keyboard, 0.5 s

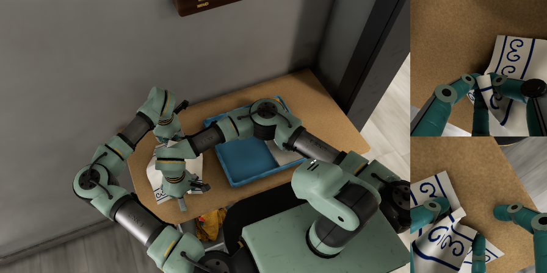R -128 991 415, 1 100 -3, -74 -2 -68, 53, tips 0 -47 147, 25 14 145, -24 14 145. L -174 945 614, -6 99 15, 97 9 -22, 2, tips 0 16 146, 5 2 148, -4 2 148. Base. Camera 1006, -4 84 54, 100 5 0

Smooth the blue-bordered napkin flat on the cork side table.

R> d3 w5 q1 x7 thumb 0 11 -1 index 19 12 9 middle -20 11 9 L> z14
